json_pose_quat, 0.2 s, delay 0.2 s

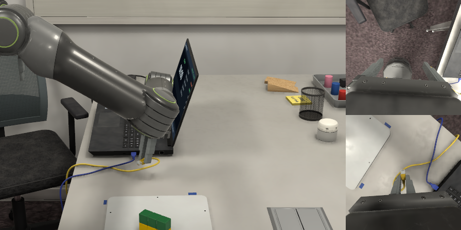R 321 -506 56, -17 18 -97, 73 68 0, 12. L 604 -53 199, 0 0 -100, 0 -100 0, 110. Camera -1109 -566 778, 92 -1 -38, -1 -100 0
{"right": {"position": [0.321, -0.506, 0.056], "rotation": [0.114, -0.396, -0.910, -0.050], "gripper": 0.012}, "left": {"position": [0.604, -0.053, 0.199], "rotation": [0.001, -1.000, 0.000, 0.001], "gripper": 0.110}}

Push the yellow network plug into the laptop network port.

{"right": {"position": [0.317, -0.508, 0.058], "rotation": [0.106, -0.526, -0.841, -0.067], "gripper": 0.000}}
